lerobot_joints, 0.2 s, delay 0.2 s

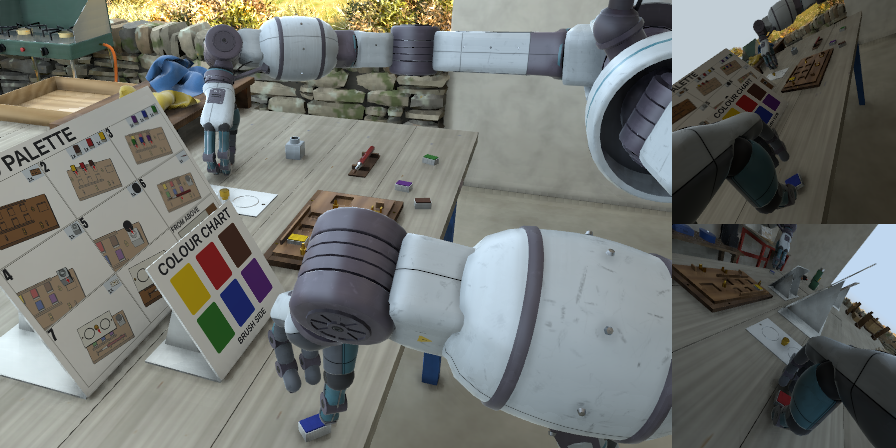R joints 121 16 -79 49 114 -80 -69, 920 12 23, 0 0 -100, -17 99 0, 33, tips 22 32 153, 30 86 154, 6 85 154. L joints -36 71 82 103 115 -75 -52, 486 656 61, 0 0 -100, -70 71 0, 39, tips 21 -28 153, 30 -88 154, 5 -88 154. Torso joints 270. Base. Camera 315 1128 540, 26 -84 -48, -95 -30 -1
{"right_j1.pos": 121.5, "right_j2.pos": 15.7, "right_j3.pos": -78.9, "right_j4.pos": 49.2, "right_j5.pos": 114.0, "right_j6.pos": -79.7, "right_j7.pos": -68.8, "right_grip.pos": 28, "right_thumb_x.pos": 21.6, "right_thumb_y.pos": 31.9, "right_thumb_z.pos": 153.1, "right_index_x.pos": 29.8, "right_index_y.pos": 85.9, "right_index_z.pos": 154.3, "right_middle_x.pos": 6.0, "right_middle_y.pos": 85.3, "right_middle_z.pos": 154.3, "left_j1.pos": -36.3, "left_j2.pos": 71.4, "left_j3.pos": 81.7, "left_j4.pos": 103.2, "left_j5.pos": 115.0, "left_j6.pos": -75.4, "left_j7.pos": -52.1, "left_grip.pos": 33, "left_thumb_x.pos": 20.8, "left_thumb_y.pos": -28.2, "left_thumb_z.pos": 153.2, "left_index_x.pos": 30.2, "left_index_y.pos": -87.9, "left_index_z.pos": 154.4, "left_middle_x.pos": 5.3, "left_middle_y.pos": -88.2, "left_middle_z.pos": 154.3, "t1.pos": 269.8, "forward.pos": 0.0, "left.pos": 0.0, "turn_left.pos": 0.0}

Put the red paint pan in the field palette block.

{"right_j1.pos": 121.5, "right_j2.pos": 15.6, "right_j3.pos": -78.9, "right_j4.pos": 49.2, "right_j5.pos": 114.0, "right_j6.pos": -79.7, "right_j7.pos": -68.8, "right_grip.pos": 19, "right_thumb_x.pos": 21.7, "right_thumb_y.pos": 36.3, "right_thumb_z.pos": 153.1, "right_index_x.pos": 29.7, "right_index_y.pos": 80.6, "right_index_z.pos": 154.3, "right_middle_x.pos": 6.0, "right_middle_y.pos": 78.7, "right_middle_z.pos": 154.3, "left_j1.pos": -36.3, "left_j2.pos": 71.4, "left_j3.pos": 81.7, "left_j4.pos": 103.2, "left_j5.pos": 115.0, "left_j6.pos": -75.4, "left_j7.pos": -52.1, "left_grip.pos": 33, "left_thumb_x.pos": 21.0, "left_thumb_y.pos": -28.8, "left_thumb_z.pos": 153.3, "left_index_x.pos": 30.2, "left_index_y.pos": -88.0, "left_index_z.pos": 154.4, "left_middle_x.pos": 5.3, "left_middle_y.pos": -88.3, "left_middle_z.pos": 154.2, "t1.pos": 269.8, "forward.pos": 0.0, "left.pos": 0.0, "turn_left.pos": 0.0}
